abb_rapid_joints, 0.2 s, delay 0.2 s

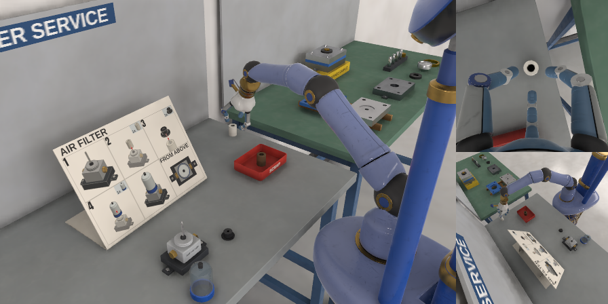R joints 1 52 -4 52 4 52 118, 774 -36 954, 42 -2 -91, -50 -84 -21, 51, tips 0 -34 146, 29 17 146, -29 17 147. Torso joints 480. Base. Camera -380 850 1699, 69 -50 -52, -60 -80 -2
MoveAbsJ [1.1,51.5,-4.0,51.9,3.8,51.7,118.3], vmax, fine, tool0;
g_MoveTo 51.4;
Set_thumb [0.0,-33.8,146.2];
Set_index [28.9,17.1,146.3];
Set_middle [-29.1,17.1,146.6];
Set_torso [480.5];
Set_base [0.0,0.0,0.0];

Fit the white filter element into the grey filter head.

MoveAbsJ [1.1,55.9,-4.0,48.3,4.0,51.0,118.5], vmax, fine, tool0;
g_MoveTo 43.5;
Set_thumb [0.0,-32.7,146.2];
Set_index [27.9,16.1,146.2];
Set_middle [-26.9,15.8,146.5];
Set_base [0.0,0.1,0.0];
